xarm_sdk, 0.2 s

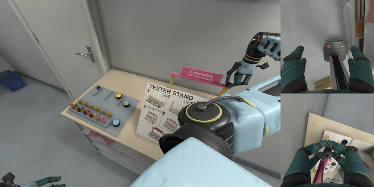R 14 -750 218, 0 0 -100, -55 83 0, 0, tips 19 -7 127, 19 4 125, -19 19 131, -19 -18 131. L 383 149 62, 0 0 -100, 0 -100 0, 112, tips 19 66 131, 19 -66 131, -19 -66 131, -19 66 131. Base. Head -50 45. Camera 103 -65 607, 45 -55 -70, -77 -64 0
right.set_servo_cartesian([14.1, -749.7, 218.1, -179.9, 0.0, -146.5])
right.set_gripper_position(0)
right.move_thumb(18.6, -7.0, 126.6)
right.move_index(18.6, 4.3, 125.3)
right.move_middle(-18.6, 18.6, 130.8)
right.move_ring(-18.6, -18.2, 130.7)
left.set_servo_cartesian([382.6, 149.3, 61.8, -179.9, 0.1, 0.0])
left.set_gripper_position(850)
left.move_thumb(18.6, 66.1, 131.0)
left.move_index(18.6, -66.1, 131.0)
left.move_middle(-18.6, -66.1, 131.0)
left.move_ring(-18.6, 66.2, 131.0)
base.move(0.0, 0.0, 0.0)
head.move(-50.4, 44.6)

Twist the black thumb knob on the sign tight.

right.set_servo_cartesian([11.3, -738.8, 218.2, -179.9, -0.1, -182.4])
right.move_thumb(18.6, -9.6, 128.3)
right.move_index(18.6, 7.2, 126.5)
right.move_middle(-18.6, 5.2, 125.9)
right.move_ring(-18.6, -4.8, 125.7)
left.set_servo_cartesian([382.5, 149.1, 61.8, -180.0, 0.1, 0.0])
base.move(0.1, 0.1, 0.0)
